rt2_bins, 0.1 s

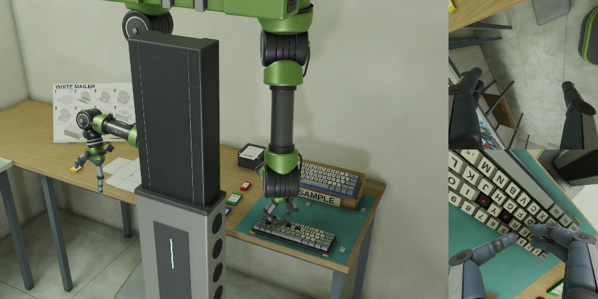R 303 -158 836, -6 5 -100, -71 70 8, 19, tips 0 -19 129, 12 18 131, -12 18 130. L 46 524 976, -4 36 -93, -27 -90 -33, 126, tips 0 75 145, 12 -74 147, -12 -74 147. Base. Camera -1126 -686 1933, 78 42 -47, 47 -88 0

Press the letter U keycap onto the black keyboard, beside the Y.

0 125 130 128 129 130 128 216 128 128 128 128 128 128 128 128 128 128 128 128 128 128 128 0 128 128 128 128 128 128 128 128 128 128 128 128
